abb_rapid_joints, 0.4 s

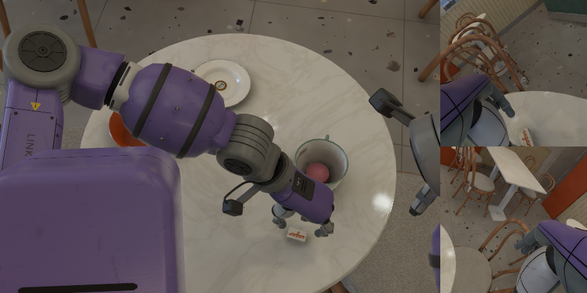R joints 146 10 -74 79 -109 99 -115, 580 40 1084, 0 0 -100, 100 0 0, 96, tips 15 -12 123, 21 106 124, 4 106 125, -13 107 122. L joints -32 118 53 118 88 -33 5, 500 170 799, 0 0 -100, -65 76 0, 29, tips 15 -16 124, 15 -77 125, 6 -43 74, -10 -40 66. Torso joints 278. Camera 188 -54 1654, 29 43 -85, 82 -57 0
T_ROB_R: MoveAbsJ [145.7,10.4,-73.6,79.2,-109.0,99.4,-115.2], vmax, fine, tool0;
T_ROB_R: g_MoveTo 96.0;
T_ROB_R: Set_thumb [14.9,-11.9,123.1];
T_ROB_R: Set_index [21.1,105.6,124.2];
T_ROB_R: Set_middle [3.9,106.2,125.3];
T_ROB_R: Set_ring [-12.6,106.7,121.6];
T_ROB_L: MoveAbsJ [-32.2,118.5,52.8,117.7,87.6,-32.8,5.5], vmax, fine, tool0;
T_ROB_L: g_MoveTo 29.3;
T_ROB_L: Set_thumb [14.7,-16.0,124.5];
T_ROB_L: Set_index [14.6,-77.5,124.8];
T_ROB_L: Set_middle [6.3,-43.1,74.0];
T_ROB_L: Set_ring [-10.0,-40.0,65.7];
Set_torso [278.3];

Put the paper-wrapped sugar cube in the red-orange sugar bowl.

T_ROB_L: MoveAbsJ [-35.8,119.4,50.9,116.2,83.8,-28.8,6.5], vmax, fine, tool0;
T_ROB_L: g_MoveTo 26.5;
T_ROB_L: Set_thumb [14.7,-19.0,124.5];
T_ROB_L: Set_index [14.6,-75.5,125.8];
T_ROB_L: Set_middle [6.3,-43.2,74.1];
T_ROB_L: Set_ring [-10.5,-40.2,65.3];
